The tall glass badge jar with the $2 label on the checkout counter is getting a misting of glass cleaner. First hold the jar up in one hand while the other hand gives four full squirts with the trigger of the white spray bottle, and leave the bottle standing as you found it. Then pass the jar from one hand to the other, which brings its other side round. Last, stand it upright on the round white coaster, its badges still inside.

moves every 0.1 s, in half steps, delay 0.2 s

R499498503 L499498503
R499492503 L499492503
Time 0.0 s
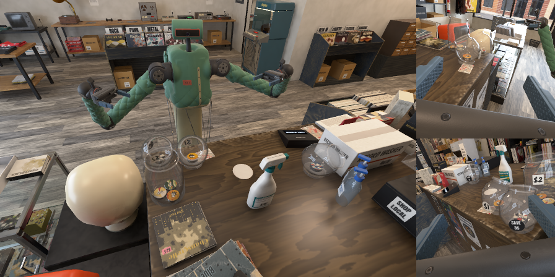C539 R395614464592507461460503408110e312709556 L581609514418507443444507582110e653683640

R499480503e499480496 L499480503e500482496
R501464502e499464498 L501464504e500466496
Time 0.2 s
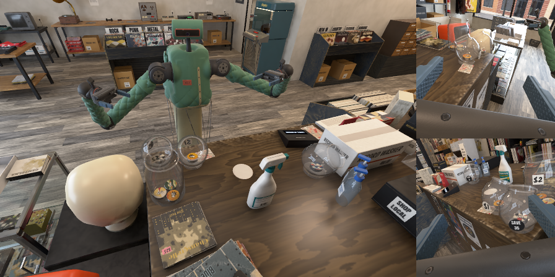C539 R395614464592507461460503408110e312709556 L581609514418507444444507583110e653682640

R500448504e499450496 L500448504e502452495
R500444504e497448493 L500444504e504448492
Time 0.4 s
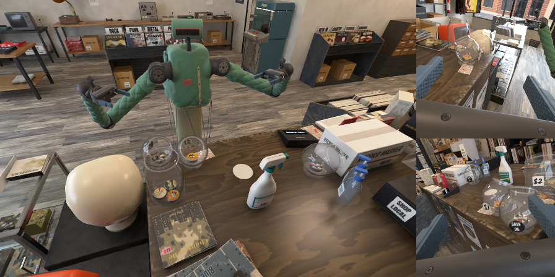C539 R395611463592507461460503408110e312705556 L581605513418507444444507582110e653679640

R499448503e498450494 L499450503e502452493
R501450502e499450496 L501450502e502452495
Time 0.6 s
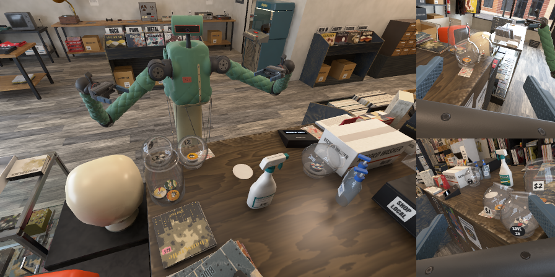C539 R395605464592507461460503408110e312700555 L581599514418507444444507583110e653674639

R501452502e499452498 L501452502e500454496
R499458503e503458501 L500458504e499458498
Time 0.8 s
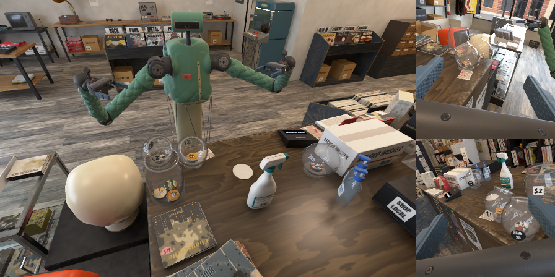C539 R395600464592507461460503408110e312695555 L581595514418507444444507583110e653669639

R499472503e506470504 L500472504e496472500
L499488503e497488497
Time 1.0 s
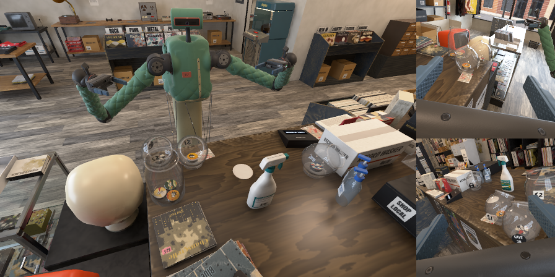C539 R395596464592507461460503408110e312691556 L581590514418507444444507582110e653664639

Le500498496
hold
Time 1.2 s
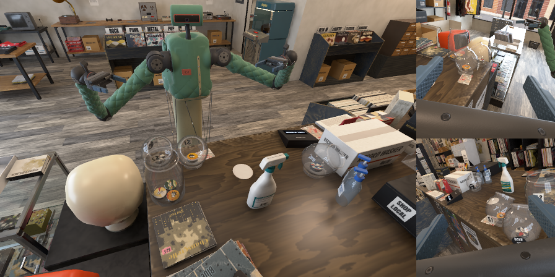C539 R395594464592507461460503408110e312689556 L581589514418507443444507582110e653663640

hold
hold
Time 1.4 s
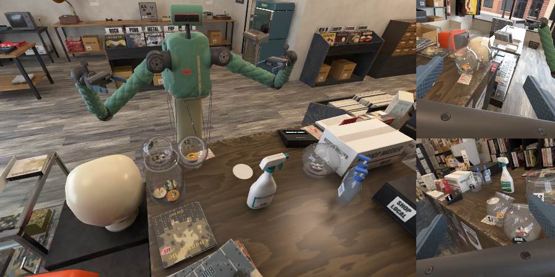C539 R395595464592507461460503408110e312689556 L581589513418507443444507582110e653663640

L484498487501498497500
L468502465502494495500
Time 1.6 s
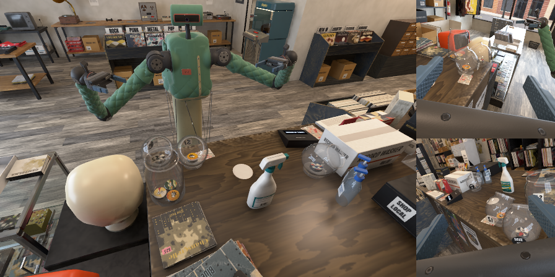C539 R395595463592507461460503408110e312689556 L581589513418507443444507582110e653663640

L458504450504490492500
L452506441505488492500e517458442
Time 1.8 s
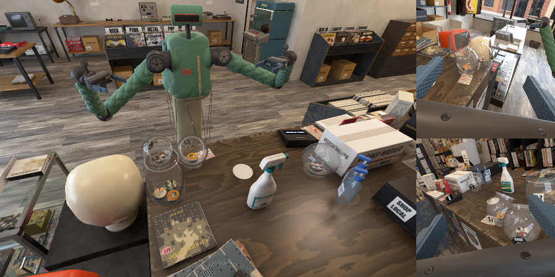C539 R395594464592507461460503408110e312689556 L578589510419509442443507582110e655659638

L449506438507488491500e499500406
L443506432507488491500e482534372
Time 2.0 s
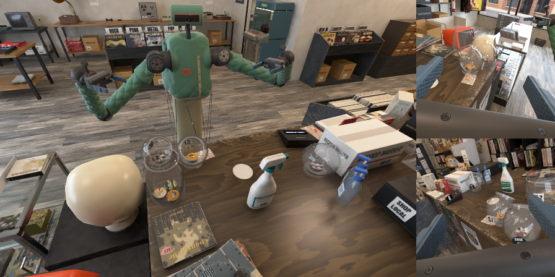C539 R395594464592507461460503408110e312689556 L573590503422513439440507579110e657653633

L438508425507486491500e470542357
L433508418509486490500e471520359
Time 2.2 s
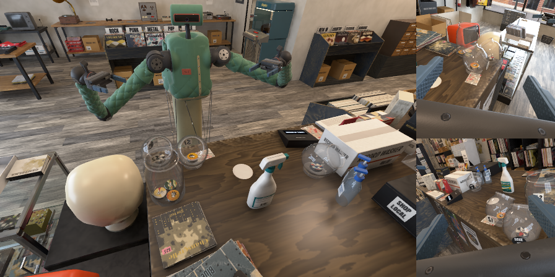C539 R395595463592507461460503408110e312689556 L567591496424517437437507577110e656656621

L430508415508484488500e474496367
L429508413510484488500
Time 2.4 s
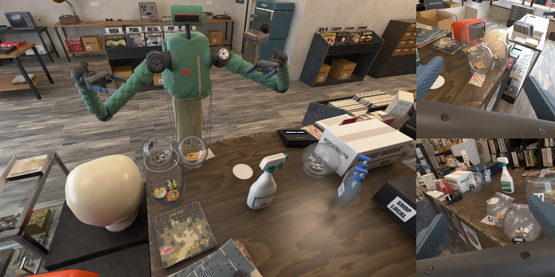C539 R396595463592507461460503408110e312689556 L561593488428521434433507574110e653659607

L430510415511484489500
L429510413511484489500
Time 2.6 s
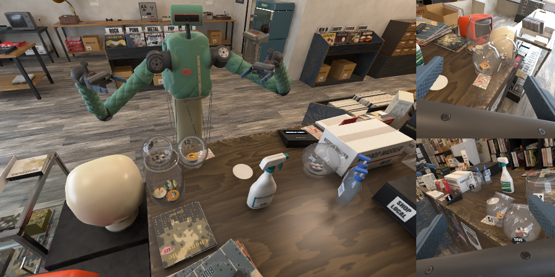C539 R395595463592507461460503408110e312689556 L554594478433527431430507571110e651657595

L430512415509484490500
L429512413511484489500
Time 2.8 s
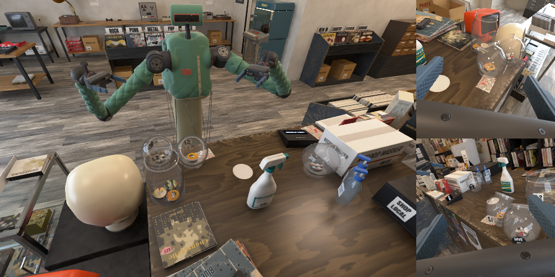C539 R395595463592507461460503408110e312689556 L546595469437532429426507567110e647656582

L432512414512484491500
L432512414512484491500
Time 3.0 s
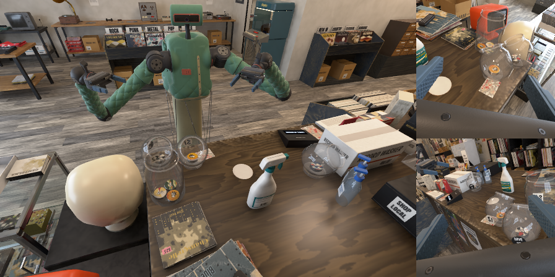C539 R395595463592507461460503408110e312689556 L539597460442537427423507564110e641654569

L433514416512484491489
L433512416512484491500
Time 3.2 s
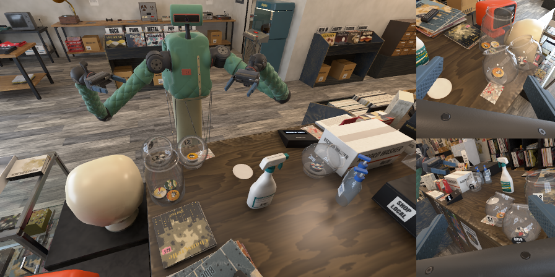C539 R395595463592507461460503408110e312689556 L532599450448542426420506560110e635653557

L433514416512484491479
L433514418512484491500
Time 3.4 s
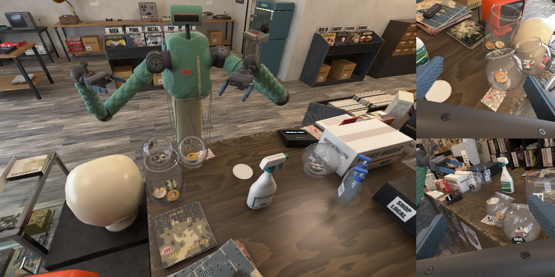C539 R395595463592507461460503408110e312689556 L525601441453546425417506556110e628650547

L431516417512484493489
L433516416512484493500
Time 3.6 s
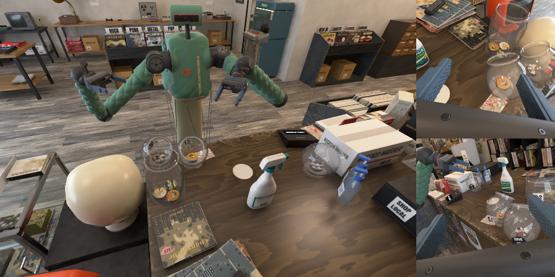C539 R395595463592507461460503408110e312689556 L518603432458551425415506552089e620648537

L433516416512484493490
L433516416512484493500
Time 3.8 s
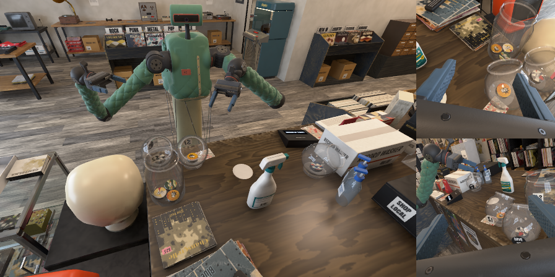C539 R395595463592507461460503408110e312689556 L511605423464555425412506547079e612645529

L431516417512484493490
L431516417512484493500
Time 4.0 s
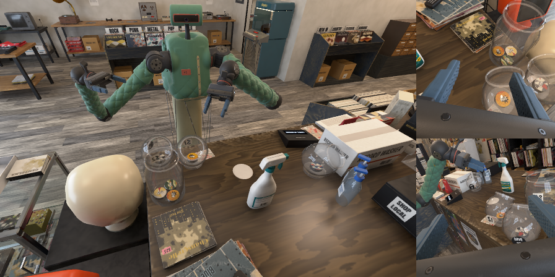C539 R395595463592507461460503408110e312689556 L504607414469560426410506543069e604642521

L431518419513484495491
L432518421513484495500
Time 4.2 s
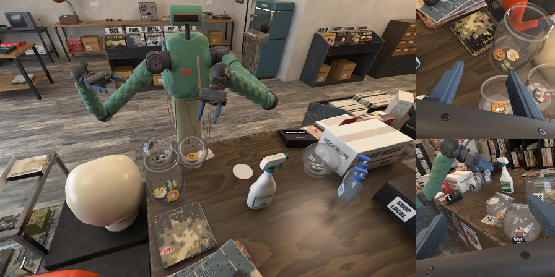C539 R395595463592507461460503408110e312689556 L496609405474564428408506538059e594638514

L435516422511486496492
L439516427512486498500
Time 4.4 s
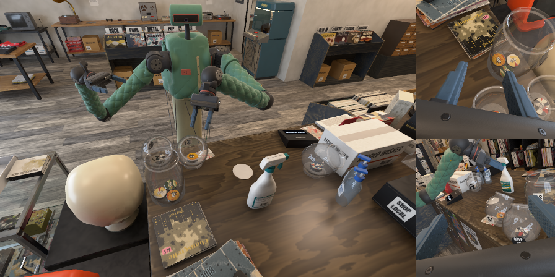C539 R395595463592507461460503408110e312689556 L489611396479568430406506533050e584634508

L447514437510488498496
L458508451507490497500
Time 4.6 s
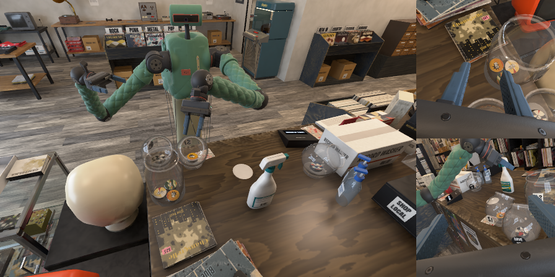C539 R395595463592507461460503408110e312689556 L483614388483571432405505529042e574630504

L474504469504494499500
L487500488502496499500
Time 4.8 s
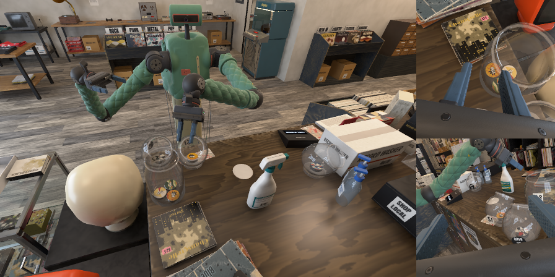C539 R395595463592507461460503408110e312689556 L478615382486574434404505526038e567627501

hold
hold
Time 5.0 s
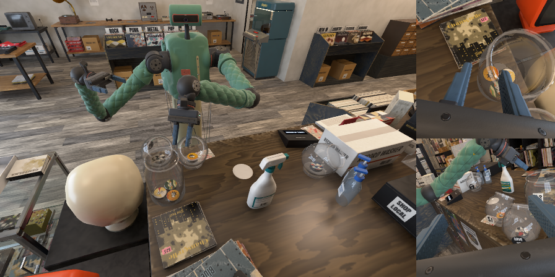C539 R395595463592507461460503408110e312689556 L476616380488575435403505525038e564626500

hold
hold
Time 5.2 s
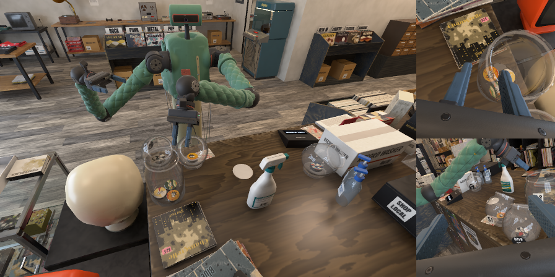C539 R395595464592507461460503408110e312689556 L476616380488574434403506524038e564626500

hold
L501494504
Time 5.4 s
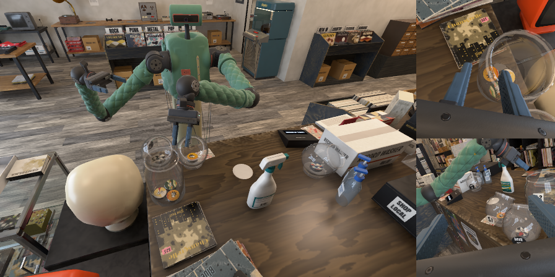C539 R395595464592507461460503408110e312689556 L476616380488574434403505524038e563626500

L502492506
hold
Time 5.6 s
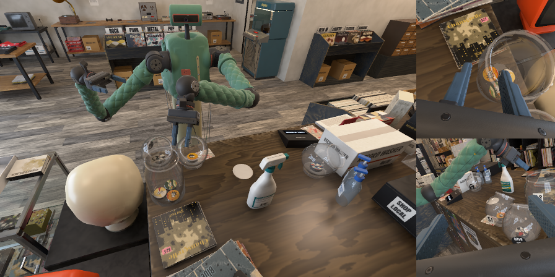C539 R395595463592507461460503408110e312689556 L476616380488574434403506524038e563626500

hold
L503496503
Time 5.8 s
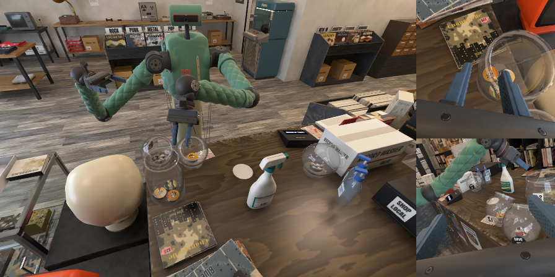C539 R395595463592507461460503408110e312689556 L476615380488574434403506524038e564625500

hold
L497502499
L489512489500502500500
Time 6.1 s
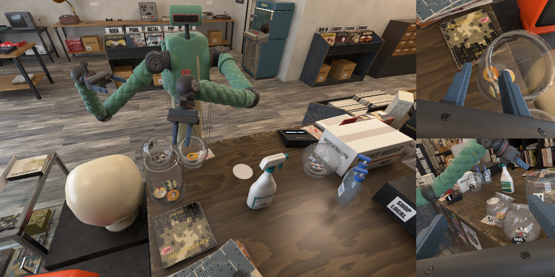C539 R395595463592507461460503408110e312689556 L476615380488574434403505524038e564625500

L483526478
L484536470
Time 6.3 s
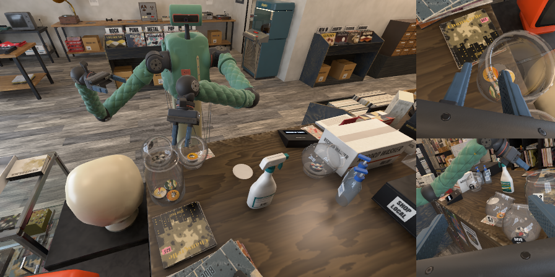C539 R395595464592507461460503408110e312689556 L475616379487574434403505525038e562626499

L489542466
L493540464
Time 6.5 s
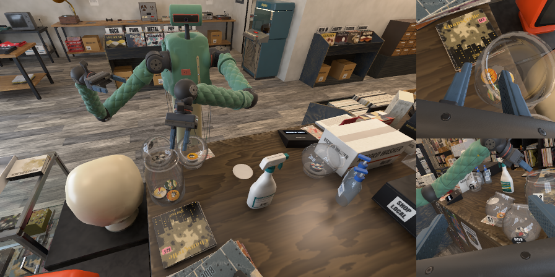C539 R395595463592507461460503408110e312689556 L473620375487575435403506525038e559626499

L493534470
L496528478e459510494
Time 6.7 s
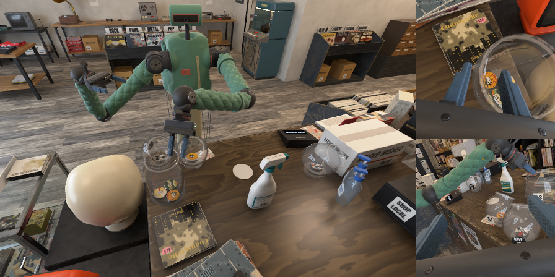C539 R395595463592507461460503408110e312689556 L472625371487575435403505525038e557627498

L500516487e466510495
L500506496
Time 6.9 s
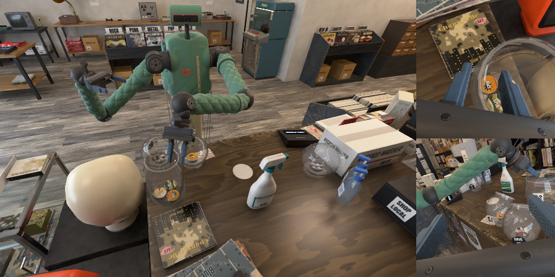C539 R395595463592507461460503408110e312689556 L472628368487575435403506525038e554628498

hold
hold
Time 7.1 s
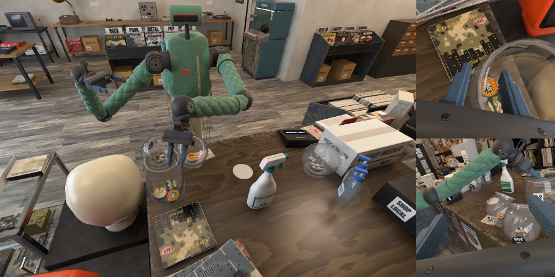C539 R395595463592507461460503408110e312689556 L472630367487575435403505525038e553629498

L501496504500500500462
L501496504
hold
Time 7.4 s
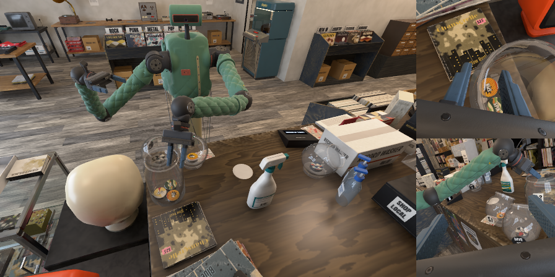C539 R395595464592507461460503408110e312689556 L471630367487575435403506525038e553629498

hold
hold
